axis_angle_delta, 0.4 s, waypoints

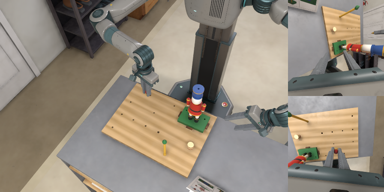R 588 -103 1072, 1 0 -100, -26 -97 0, 16. L 539 323 1044, 0 -64 -77, 1 -77 64, 61. Base. Camera 1194 330 2101, -46 -34 -82, -51 86 -7

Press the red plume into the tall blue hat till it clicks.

right position: -4.2 12.4 11.0; rotation: -0.94 0.33 -0.06 0.1; gripper: 0.0
left position: 0.0 0.0 0.0
base: 0.0 0.0 0.0
